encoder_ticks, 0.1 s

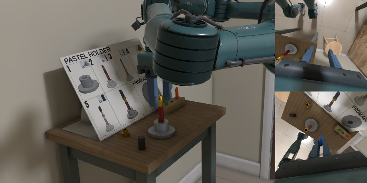R joints 91 22 -79 92 -89 102 32, 463 -56 220, 0 0 -100, 62 -79 0, 11. L joints 99 66 -88 128 -81 96 -128, 346 249 211, 0 0 -100, 19 98 0, 48. Torso joints 386. Base. Camera 29 966 484, 44 -84 -31, -89 -45 -6
3080,2294,1153,3093,1035,3206,2414,11,3175,2800,1051,3508,1131,3142,588,48,386,0,0,2048

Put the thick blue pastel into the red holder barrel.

3081,2249,1151,3079,1034,3199,2518,8,3175,2800,1051,3508,1132,3142,589,48,386,0,0,2048
